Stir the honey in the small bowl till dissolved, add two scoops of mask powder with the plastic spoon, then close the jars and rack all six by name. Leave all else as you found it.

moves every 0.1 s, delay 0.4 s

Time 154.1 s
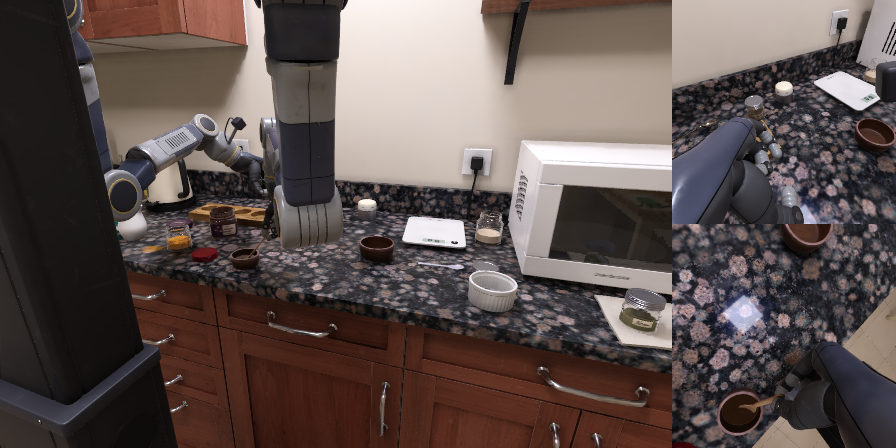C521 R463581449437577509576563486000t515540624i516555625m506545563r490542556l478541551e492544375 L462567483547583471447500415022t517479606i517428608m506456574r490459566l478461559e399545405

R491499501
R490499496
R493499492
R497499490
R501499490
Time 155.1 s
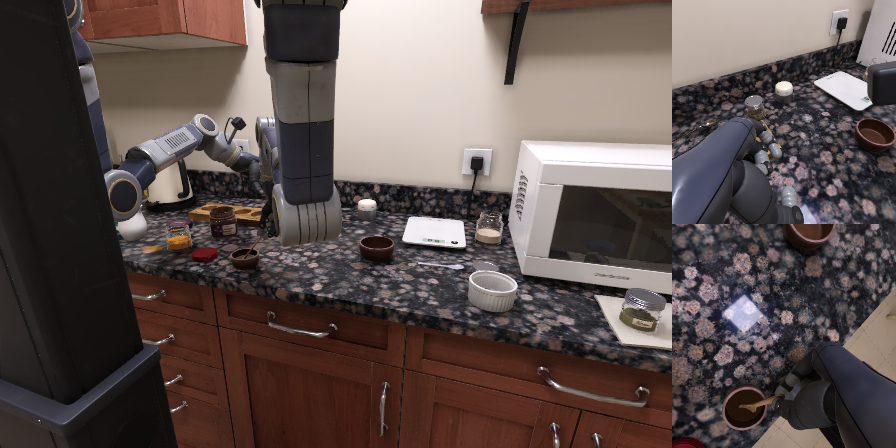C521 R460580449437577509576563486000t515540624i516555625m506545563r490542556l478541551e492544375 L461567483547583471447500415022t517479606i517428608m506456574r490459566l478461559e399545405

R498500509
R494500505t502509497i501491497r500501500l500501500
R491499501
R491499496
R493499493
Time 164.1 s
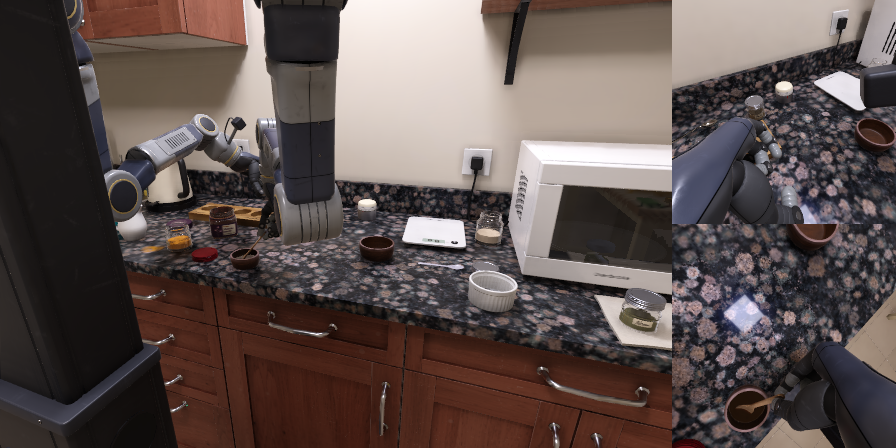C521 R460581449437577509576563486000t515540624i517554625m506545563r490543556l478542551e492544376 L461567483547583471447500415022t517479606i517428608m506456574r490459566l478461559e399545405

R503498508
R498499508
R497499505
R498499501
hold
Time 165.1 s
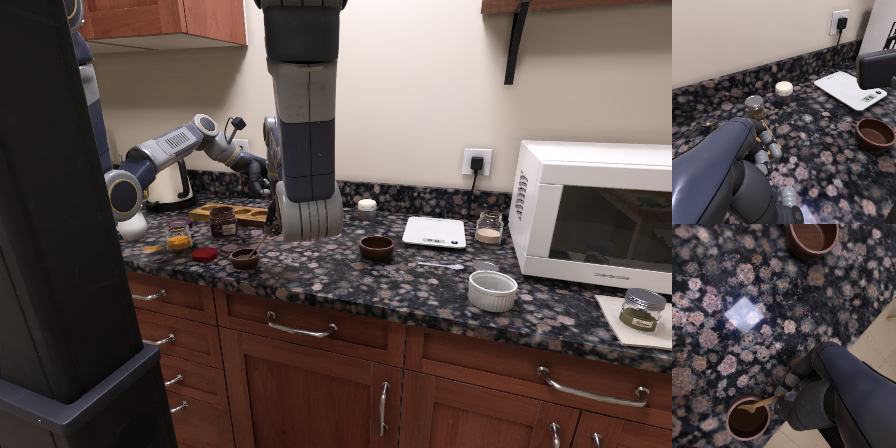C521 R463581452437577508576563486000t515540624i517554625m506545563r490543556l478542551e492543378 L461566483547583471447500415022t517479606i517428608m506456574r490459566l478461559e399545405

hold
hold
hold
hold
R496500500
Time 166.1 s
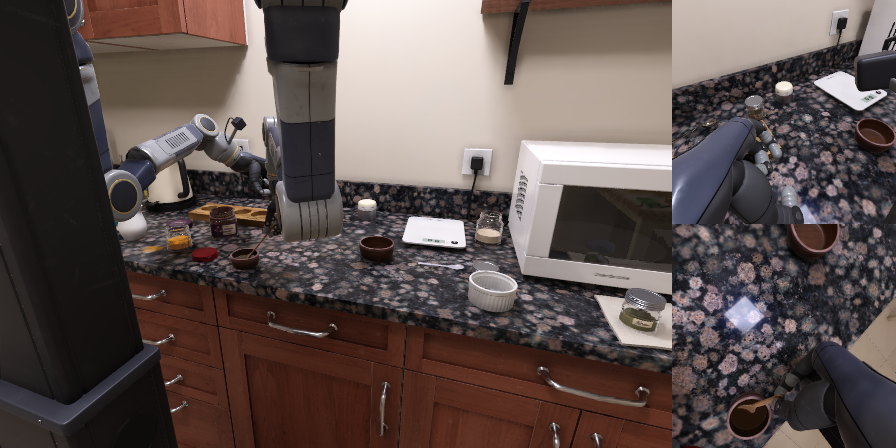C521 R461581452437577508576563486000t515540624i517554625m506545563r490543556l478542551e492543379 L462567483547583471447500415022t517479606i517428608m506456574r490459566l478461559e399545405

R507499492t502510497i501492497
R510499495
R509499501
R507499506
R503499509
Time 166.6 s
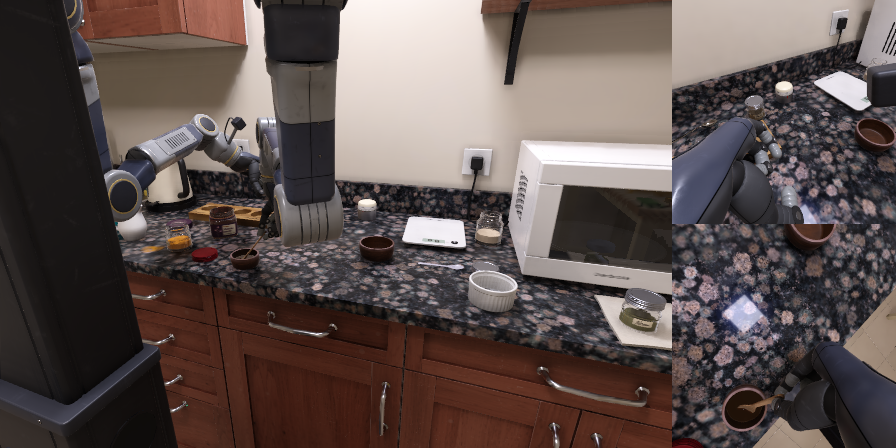C521 R460581448437577509576563486000t515540624i517554625m506545563r490543556l478542551e492544375 L461566483547583471447500415022t517479606i517428608m506456574r490459566l478461559e399545405

R498499508
R493499505
R490500501
R490500496
R493500493
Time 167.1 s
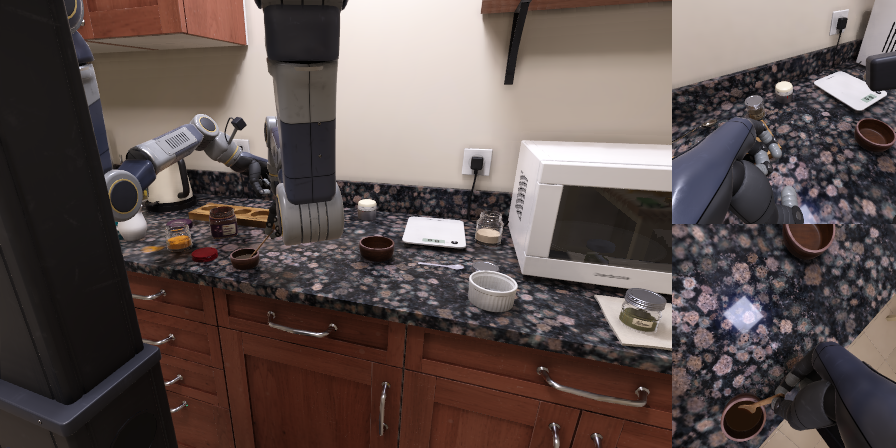C521 R463581452437577508576563486000t515540624i516555625m506545563r490543556l478542551e492543377 L462567483547583471447500415022t517479606i517428608m506456574r490459566l478461559e399545405

R498500490
R503500490
R507500493
R509500497
R508500501
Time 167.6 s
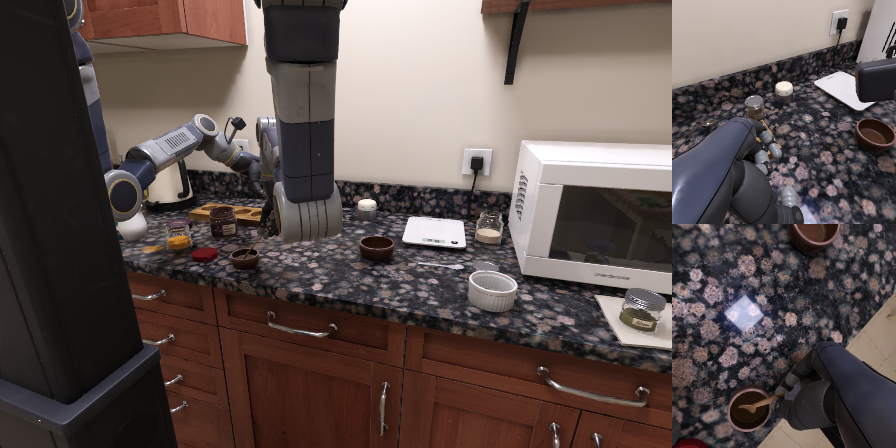C521 R459581450437577508576563486000t515540624i516555625m506545563r490543556l478542551e492544377 L461567483547583471447500415022t517479606i517428608m506456574r490459566l478461559e399545405

R506499505
R503499508
R498499508
R494499505
R491500502
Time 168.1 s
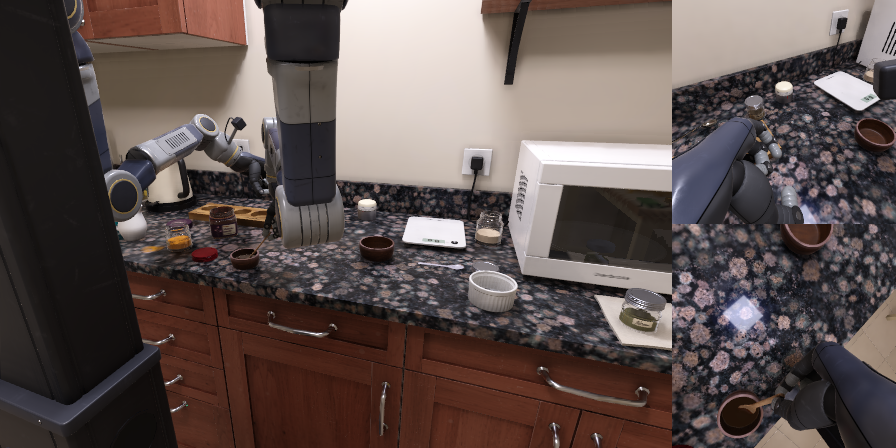C521 R463581450437577509576563486000t515540624i516555625m506545563r490543556l478542551e492544376 L462567483547583471447500415022t517479606i517428608m506456574r490459566l478461559e399545405

R491500497
R493499493
R498499490
R503499489
R507499492
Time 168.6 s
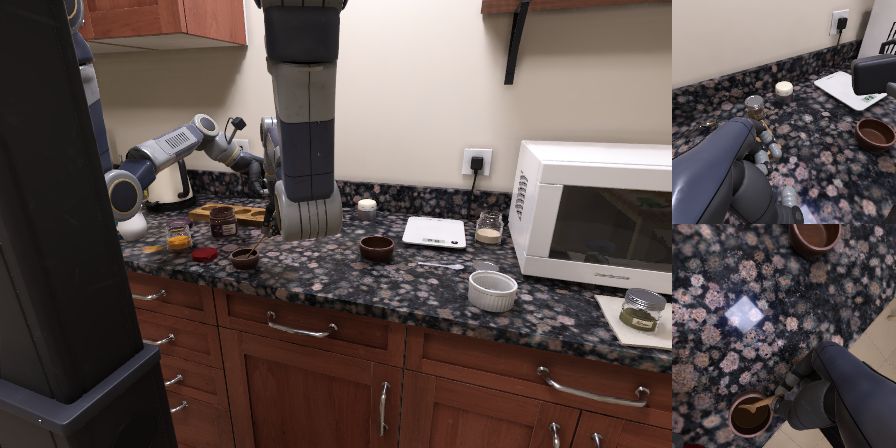C521 R460581452437577508576563486000t515540624i516555625m506545563r490543556l478542551e491543378 L461567483547583471447500415022t517479606i517428608m506456574r490459566l478461559e399545405

R510499496
R509500501
R506500505
R502499508
R498499508
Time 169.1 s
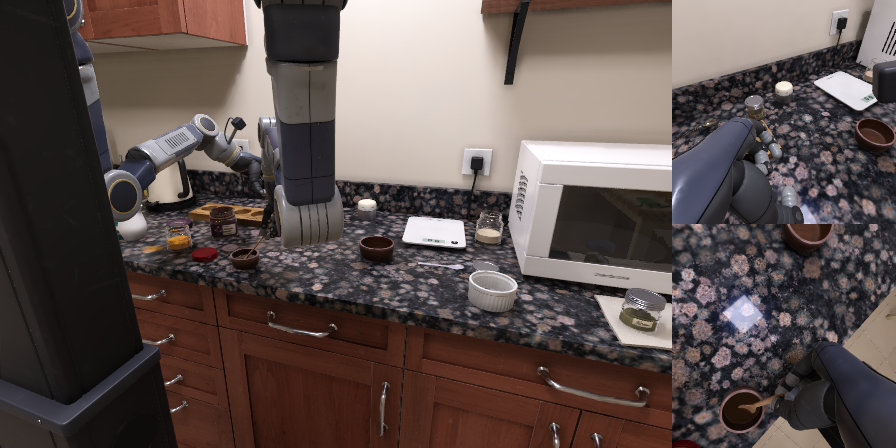C521 R462581448437577509576563486000t515540624i516555625m506545563r490543556l478542551e492544375 L461567483547583471447500415022t517479606i517428608m506456574r490459566l478461559e399545405

R494499505
R491499501
R491499496
R492498492
R497499490
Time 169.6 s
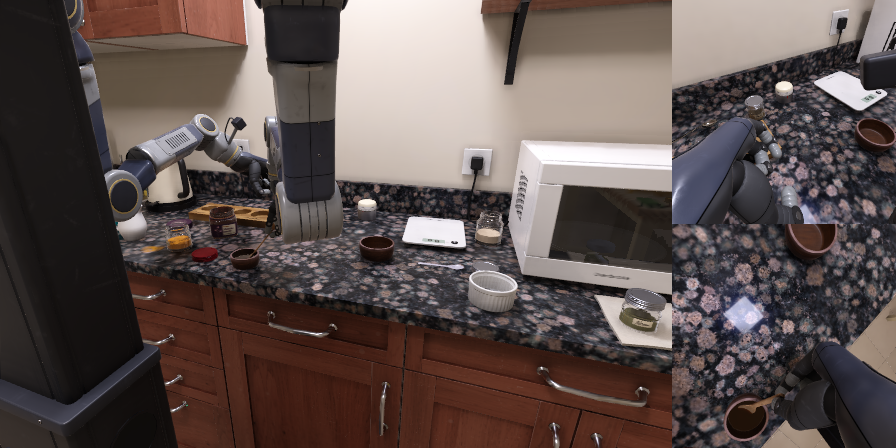C521 R462581452437577508576563486000t515540624i516555625m506545563r490543556l478542551e492543378 L462567483547583471447500415022t517479606i517428608m506456574r490459566l478461559e399545405

R502500490
R507501493
R510501497
R509500501
R506500506
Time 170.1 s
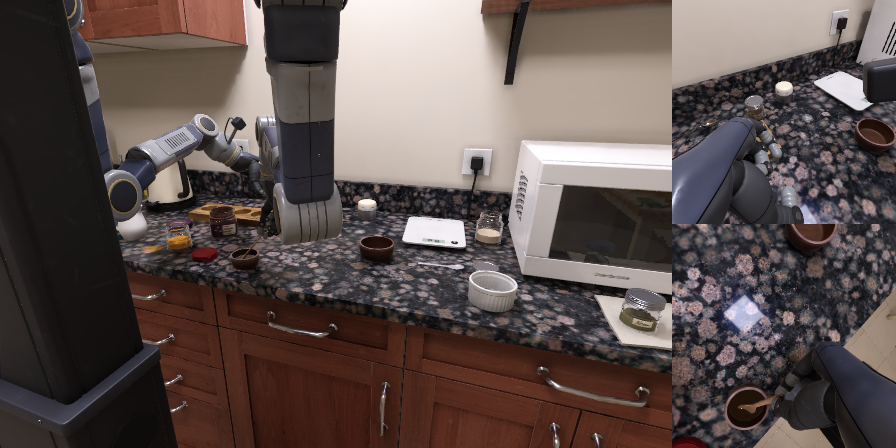C521 R460580449437577508576563486000t515540624i516555625m506545563r490543556l478542551e492544376 L461567483547583471447500415022t517479606i517428608m506456574r490459566l478461559e399545405

R502500509
R498499509
R494499505
R491499501
R490500496
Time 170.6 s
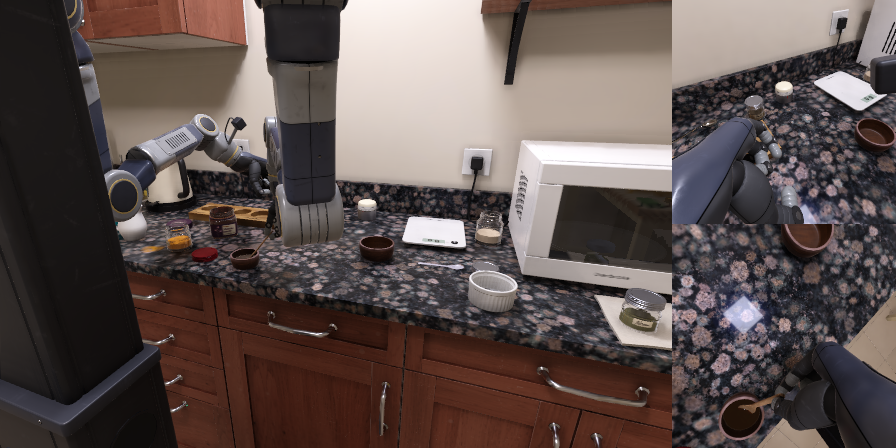C521 R463581450437577508576563486000t515540624i516555625m506545563r490543556l478542551e492544376 L462567483547583471447500415022t517479606i517428608m506456574r490459566l478461559e399545405

R492500493
R498500491
R503499490
R507498492
R510499496
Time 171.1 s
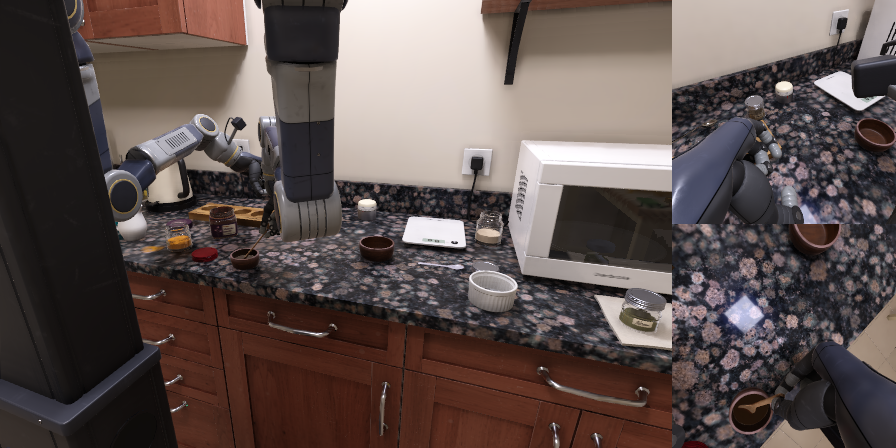C521 R459581451437577509576563486000t515540624i516555625m506545563r490543556l478542551e491543378 L461567483547583471447500415022t517479606i517428608m506456574r490459566l478461559e399545405

R509500501
R507500505
R502500507
R497500507
R493500505
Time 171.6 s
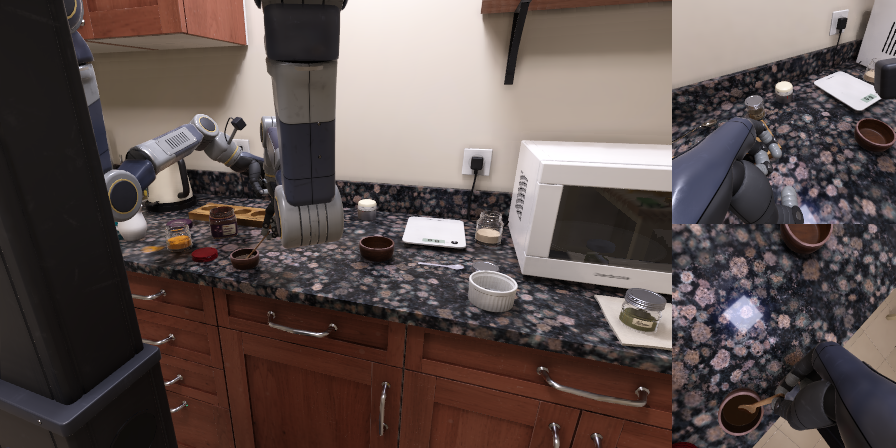C521 R463581449437577509576563486000t515540624i516555625m506545563r490543556l478542551e492544375 L462567483547583471447500415022t517479606i517428608m506456574r490459566l478461559e399545405

R491499502
R491499496
R493499492
R498498490
R502498490
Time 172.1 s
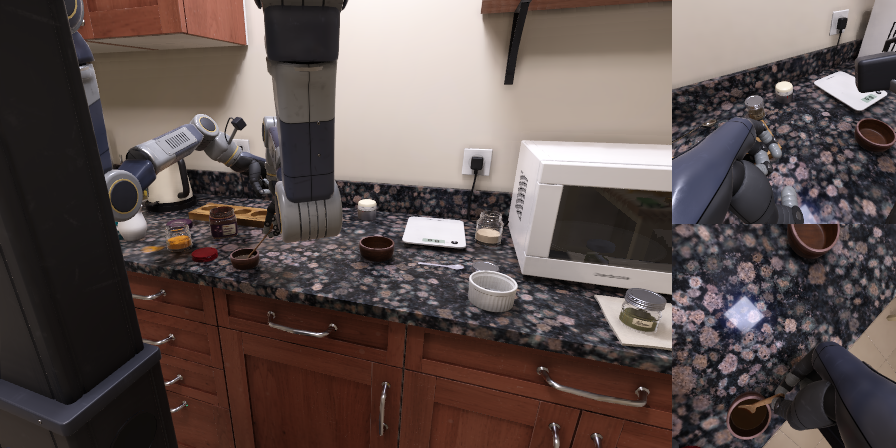C521 R461581452437577508576563486000t515540624i516555625m506545563r490543556l478542551e491543378 L461567483547583471447500415022t517479606i517428608m506456574r490459566l478461559e399545405

R506500493
R509501496
R509500501
R507500506
R503500509
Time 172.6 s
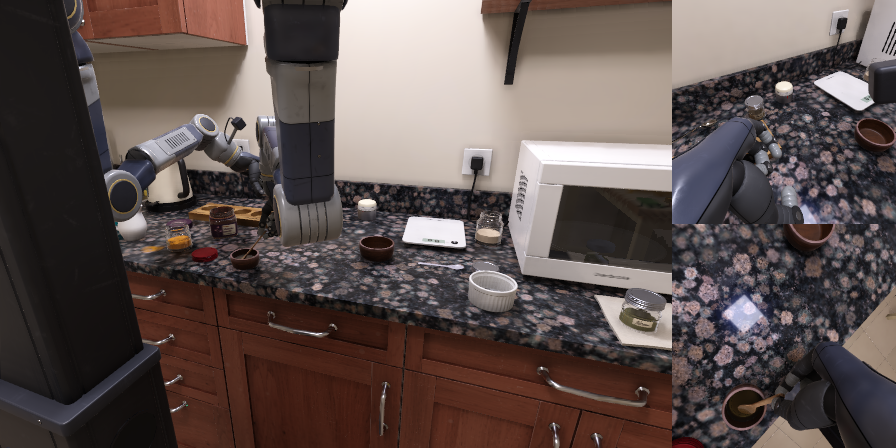C521 R460580449437577509576563486000t515540624i516555625m506545563r490543556l478542551e492544375 L461567483547583471447500415022t517479606i517428608m506456574r490459566l478461559e399545405

R499500509
R494500506
R491500501
R491499495t501509497
R493499491
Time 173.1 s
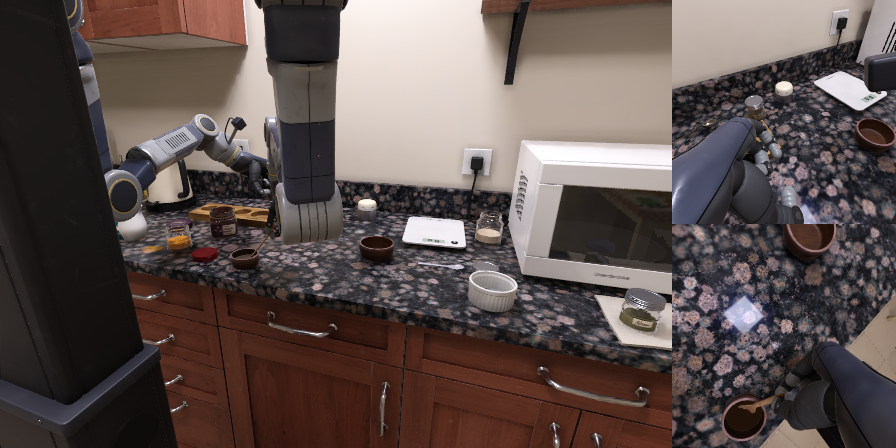C521 R463581452437577508576563486000t515540624i516555625m506545563r490543556l478542551e492543378 L462567483547583471447500415022t517479606i517428608m506456574r490459566l478461559e399545405

R498499489
R502499490
R506499493
R508500496
R506500498
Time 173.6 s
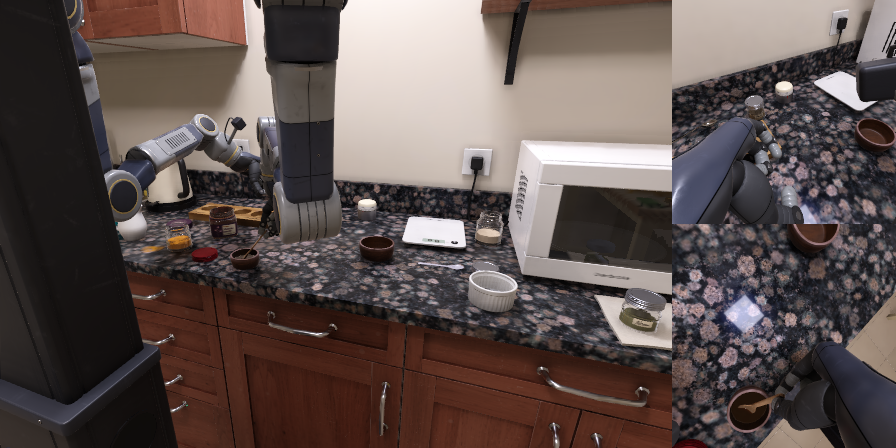C521 R459581450437577508576563486000t515540624i516555625m506545563r490543556l478542551e491544377 L461566483547583471447500415022t517479606i517428608m506456574r490459566l478461559e399545405

hold
hold
hold
R502499502
R505499505
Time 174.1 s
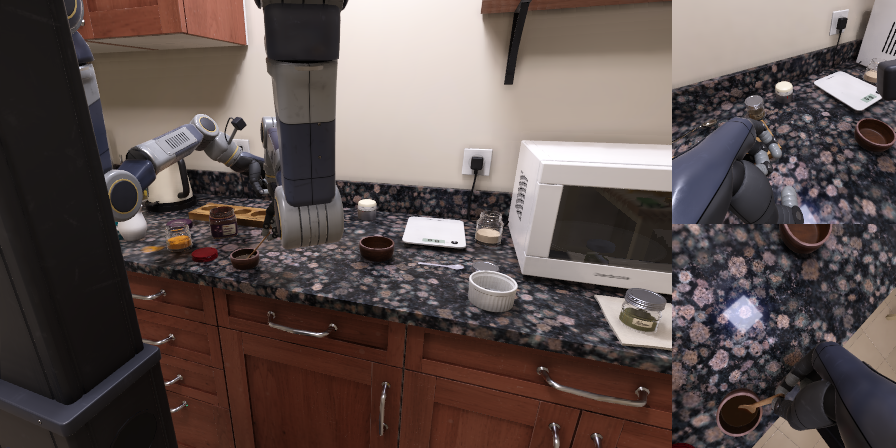C521 R462581448437577509576563486000t515540624i516555625m506545563r490543556l478542551e492544374 L462567483547583471447500415022t517479606i517428608m506456574r490459566l478461559e399545405

R502500507
R497500508
R493499506
R491498501
R492499496
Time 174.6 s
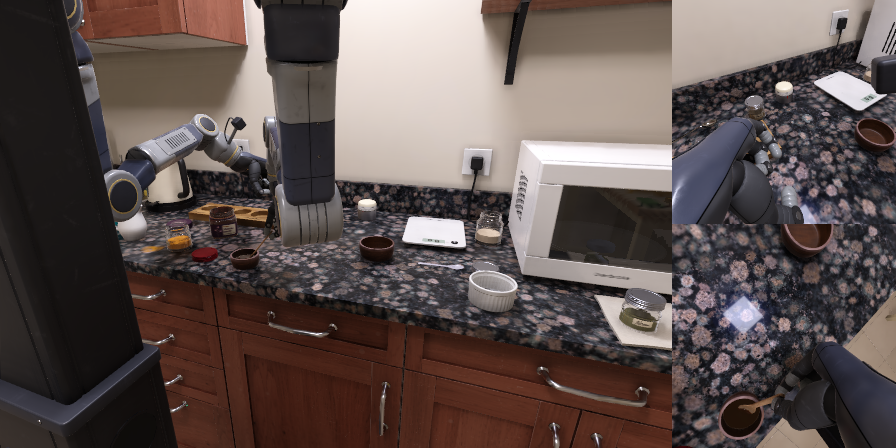C521 R463581450437577508576563486000t515540624i516555625m506545563r490543556l478542551e492544376 L461567483547583471447500415022t517479606i517428608m506456574r490459566l478461559e399545405

R494500493
R498500490
R502500490
R507500492
R510500496
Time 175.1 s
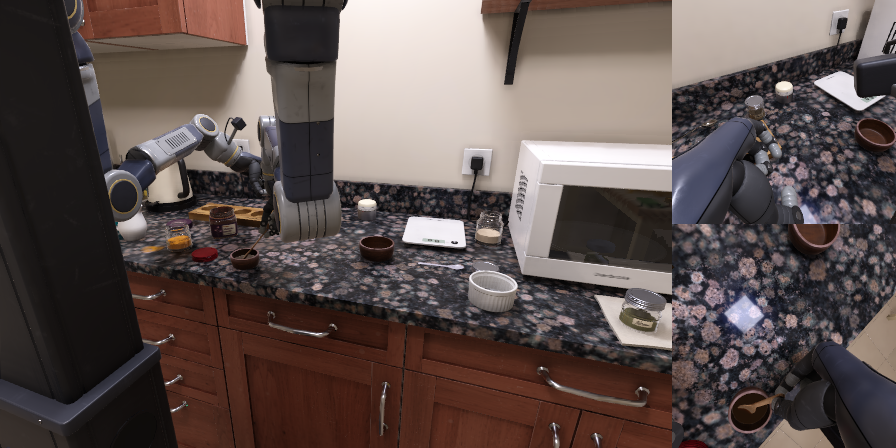C521 R459581451437577508576563486000t515540624i516555625m506545563r490543556l478542551e491543378 L461567483547583471447500415022t517479606i517428608m506456574r490459566l478461559e399545405

R509500501
R506499505
R502499508
R498499508
R494499506
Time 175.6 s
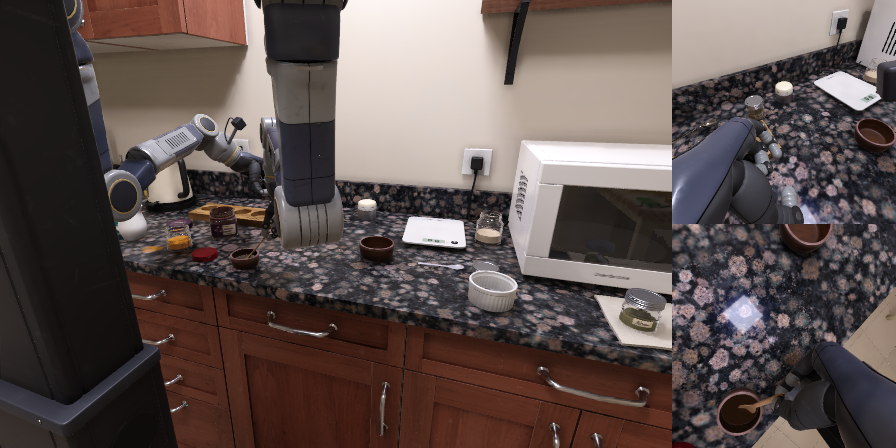C521 R463581448437577509576563486000t515540624i516555625m506545563r490543556l478542551e492544375 L462567483547583471447500415022t517479606i517428608m506456574r490459566l478461559e399545405

R490499502
R490499497
R493499492
R498500489
R502500489
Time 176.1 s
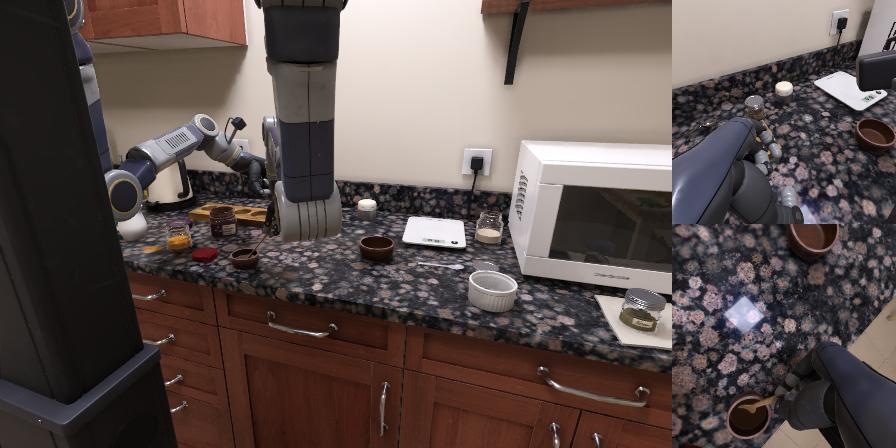C521 R461581452437577508576563486000t515540624i516555625m506545563r490543556l478542551e491543378 L461567483547583471447500415022t517479606i517428608m506456574r490459566l478461559e399545405

R506500493
R510500497
R510500501
R508500505
R503500508
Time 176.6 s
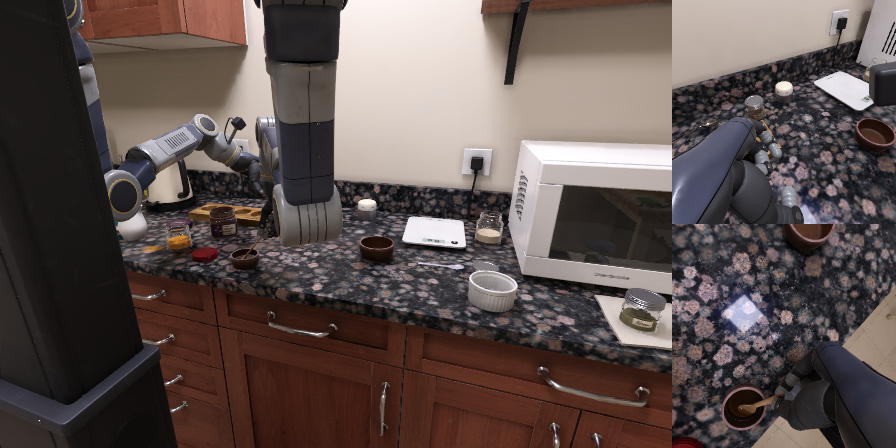C521 R460581448437577509576563486000t515540624i516555625m506545563r490543556l478542551e492544375 L461567483547583471447500415022t517479606i517428608m506456574r490459566l478461559e399545405

R498499508
R493499505
R490499502
R490500497
R493500493
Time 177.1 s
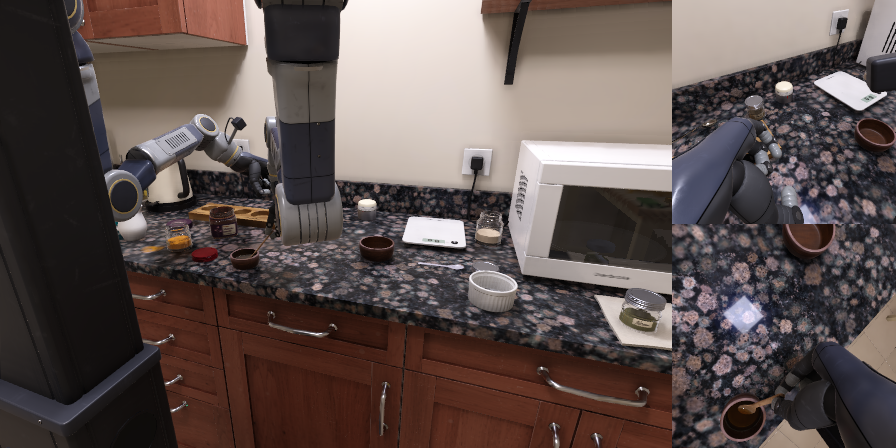C521 R463581451437577508576563486000t515540624i516555625m506545563r490543556l478542551e492543377 L462567483547583471447500415022t517479606i517428608m506456574r490459566l478461559e399545405

R498500490
R502500490
R506500492
R510500496
R509499502
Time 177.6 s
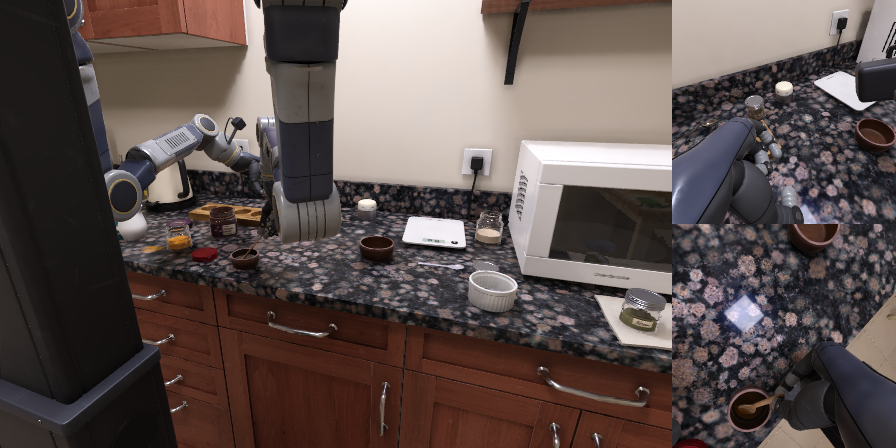C521 R459581450437577509576563486000t515540624i516555625m506545563r490543556l478542551e491544377 L461567483547583471447500415022t517479606i517428608m506456574r490459566l478461559e399545405

R506499506
R502499508
R498500508
R494500506
R491499502
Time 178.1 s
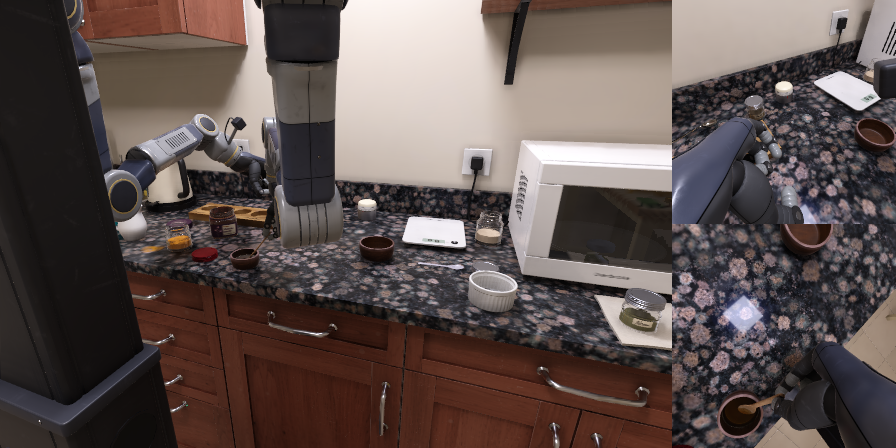C521 R463581450437577508576563486000t515540624i516555625m506545563r490543556l478542551e492544376 L462567483547583471447500415022t517479606i517428608m506456574r490459566l478461559e399545405

R491499497
R494499493
R498500490
R502500489
R507499491
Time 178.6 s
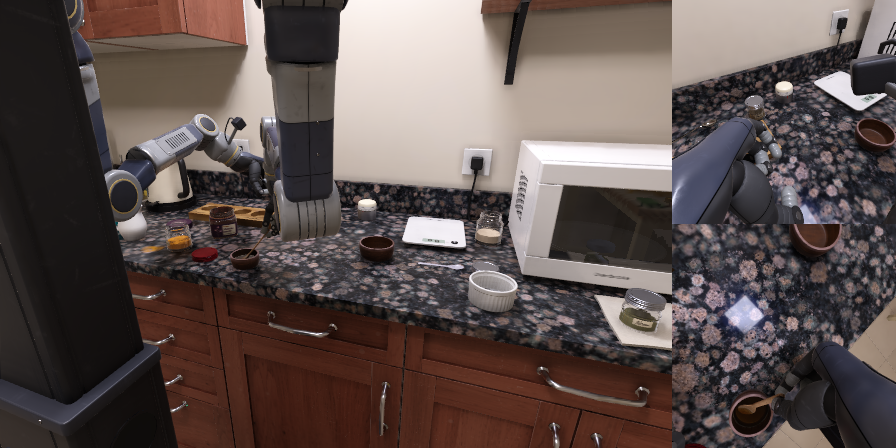C521 R460581453437577508576563486000t515540624i516555625m506545563r490543556l478542551e491543379 L461567483547583471447500415022t517479606i517428608m506456574r490459566l478461559e399545405

R510499496
R509499501
R507499506
R502500508
R497500508
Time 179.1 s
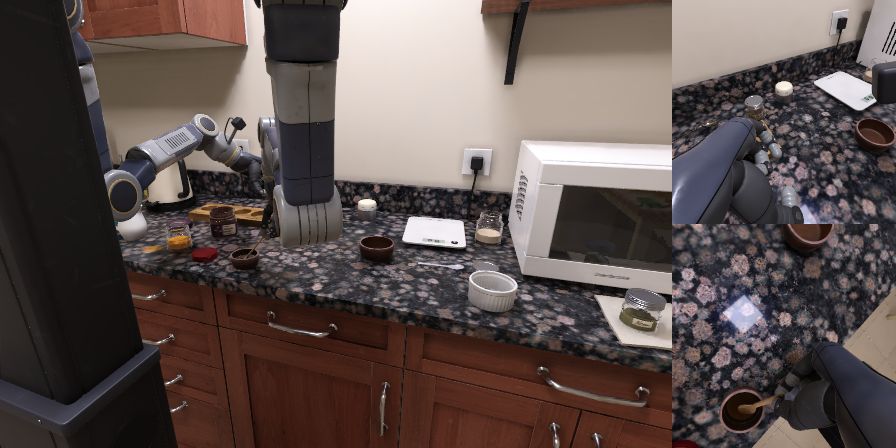C521 R461581448437577508576563486000t515540624i516555625m506545563r490543556l478542551e492544375 L461567483547583471447500415022t517479606i517428608m506456574r490459566l478461559e399545405

R492500505
R490500501
R491500497
R494499493
R498499490
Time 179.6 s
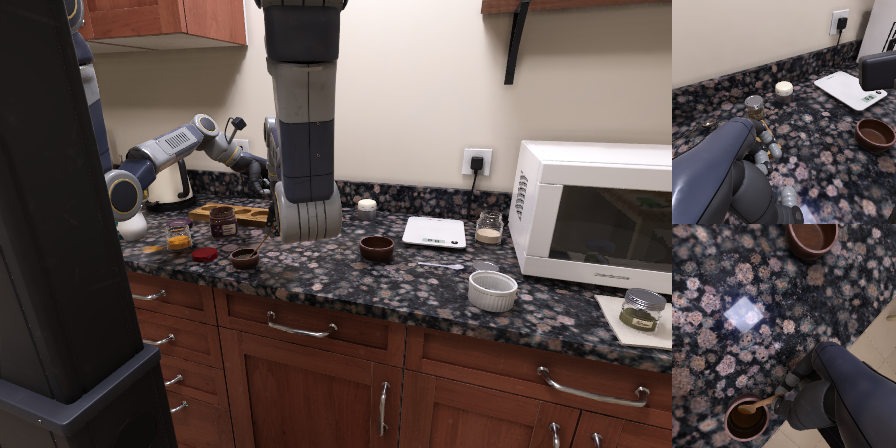C521 R462581452437577508576563486000t515540624i516555625m506545563r490543556l478542551e491543378 L462567483547583471447500415022t517479606i517428608m506456574r490459566l478461559e399545405

R502500489
R506500492
R509500496
R510500501
R508500505
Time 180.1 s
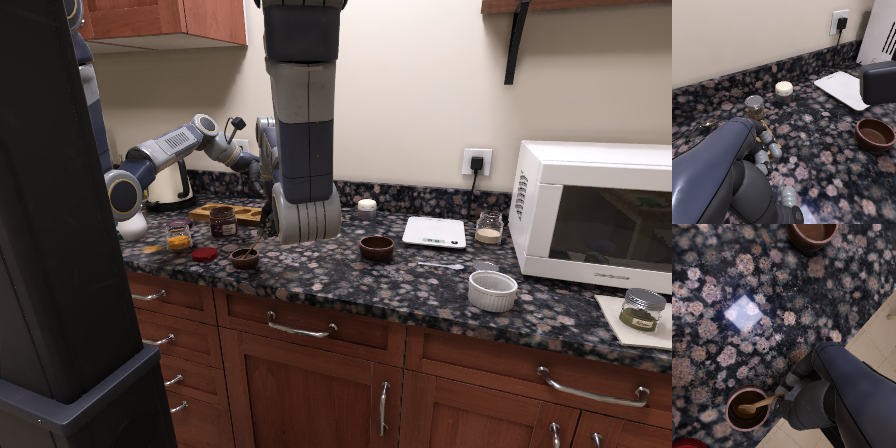C521 R459581449437577509576563486000t515540624i516555625m506545563r490543556l478542551e491544376 L461567483547583471447500415022t517479606i517428608m506456574r490459566l478461559e399545405

R503499508
R498499508
R493499506
R490499503
R490500497
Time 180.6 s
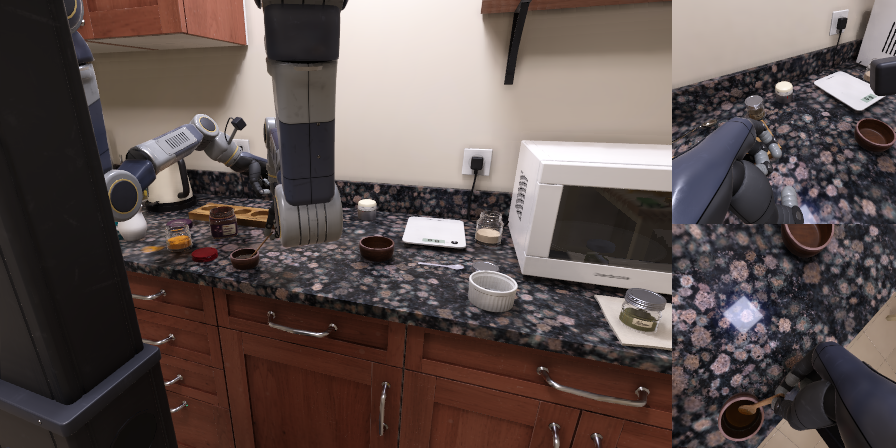C521 R463581451437577508576563486000t515540624i516555625m506545563r490543556l478542551e492544376 L462567483547583471447500415022t517479606i517428608m506456574r490459566l478461559e399545405

R492499492
R497499489
R503499488
R507499491
R509499495
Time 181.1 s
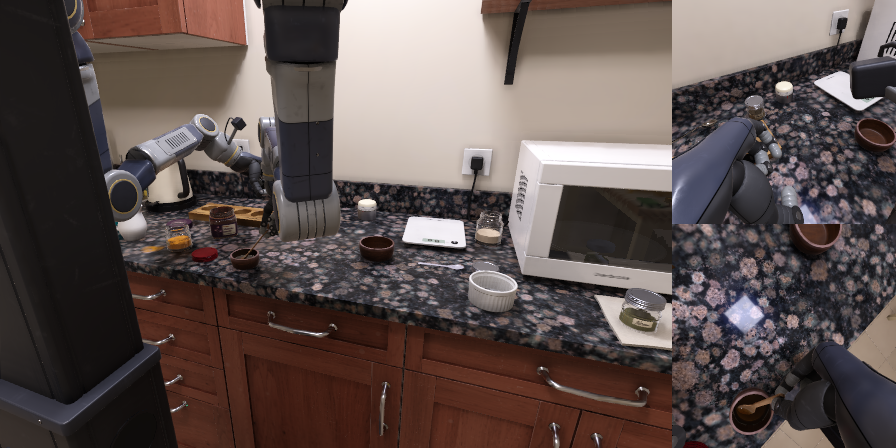C521 R459581451437577509576563486000t515540624i516555625m506545563r490543556l478542551e491543378 L461567483547583471447500415022t517479606i517428608m506456574r490459566l478461559e399545405

R506499498
hold
hold
hold
R499494502
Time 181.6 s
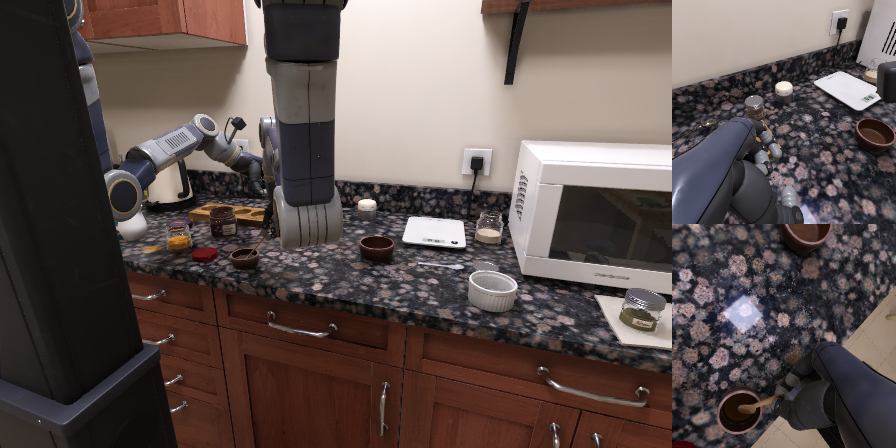C521 R462581448437577508576563486000t515540624i516555625m506545563r490543556l478542551e492544374 L462567483547583471447500415022t517479606i517428608m506456574r490459566l478461559e399545405

R498489505
R498485504
R499483503
R501481502500499501500
R504482504500498502500
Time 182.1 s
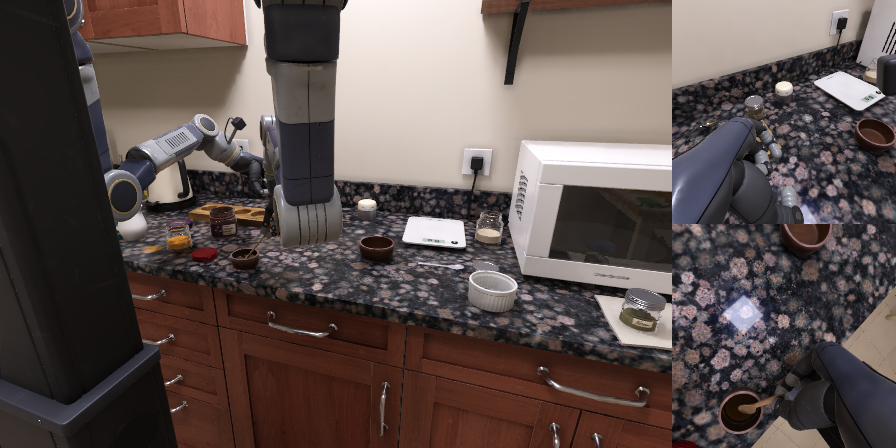C521 R461579449437577509576563486000t515540624i516555625m506545563r490543556l478542551e492544375 L461566483547583471447500415022t517479606i517428608m506456574r490459566l478461559e399545405

R513488516501494504500
R524494528501490506500
R532498537500487508500
R534501541500486509500
R533507540500487508500
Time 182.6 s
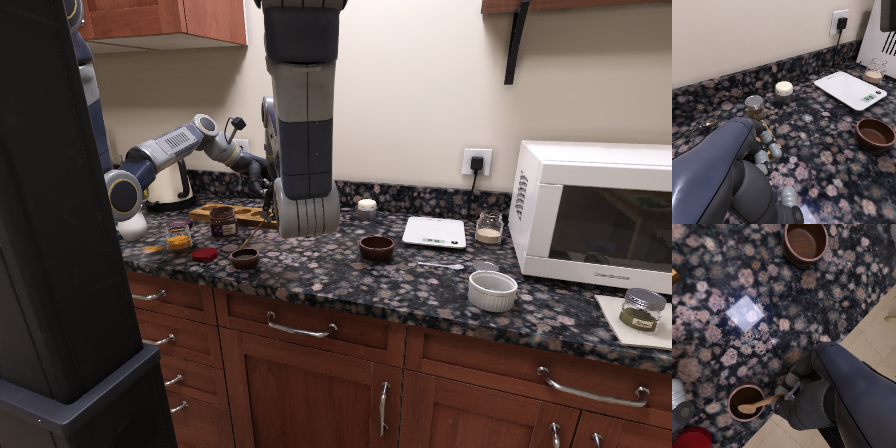C521 R463570454435575506575566489000t515540624i516555625m506545563r490543556l478542551e491542382 L461566483547583471447500415022t517479606i517428608m506456574r490459566l478461559e399545405

R530513536500488507500
R522517526501491505500
R513517516501495503500
R505511507
hold
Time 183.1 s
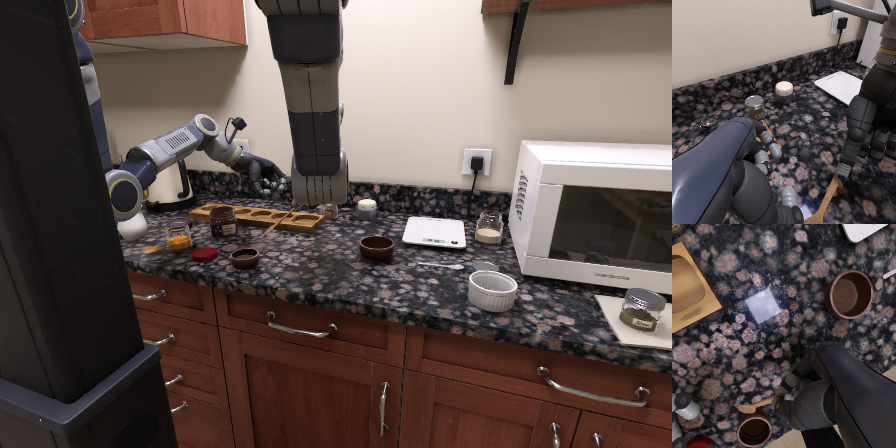C521 R480572474424564488564577506000t515540624i516555625m506545563r490543556l478542551e497533401 L462567483547583471447500415022t517479606i517428608m506456574r490459566l478461559e399545405

hold
hold
hold
hold
R500507499499501499500
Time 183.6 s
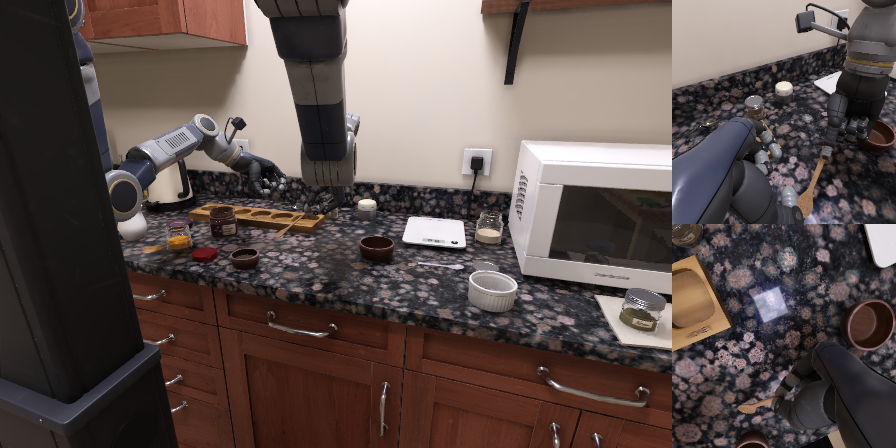C521 R484577479423562485562578509000t515540624i516555625m506545563r490543556l478542551e499530405 L461566483547583471447500415022t517479606i517428608m506456574r490459566l478461559e399545405

R500514499497502499500
R500517499496502499500
R500518500497502498500
R501517499498502498500
R503516499498502499500
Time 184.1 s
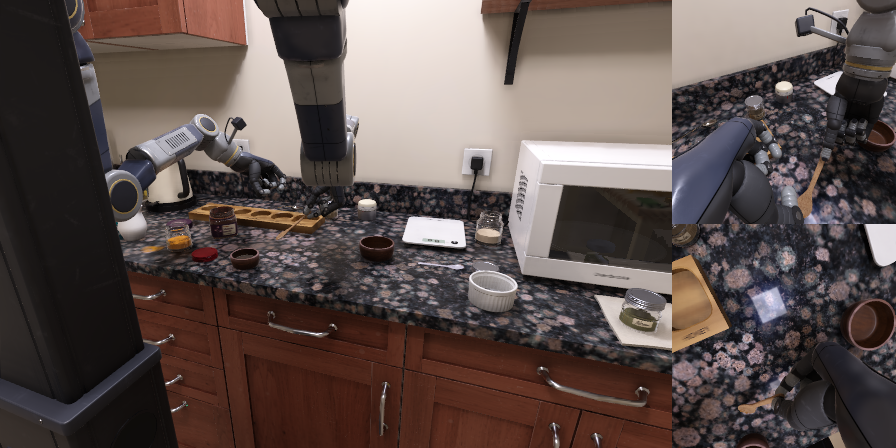C521 R484580479424563485562578507000t515540624i516555625m506545563r490543556l478542551e499529406 L462567483547583471447500415022t517479606i517428608m506456574r490459566l478461559e399545405

R505515501
R506514502
R507514502
R507513502
R507512501
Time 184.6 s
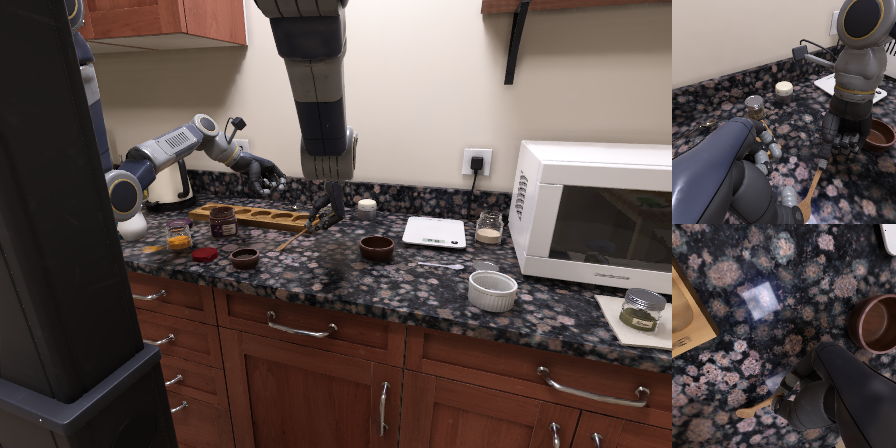C521 R485590480424563484564577501000t515540624i516555625m506545563r490543556l478542551e499527409 L461566483547583471447500415022t517479606i517428608m506456574r490459566l478461559e399545405

R506511501
R504507500
hold
hold
hold
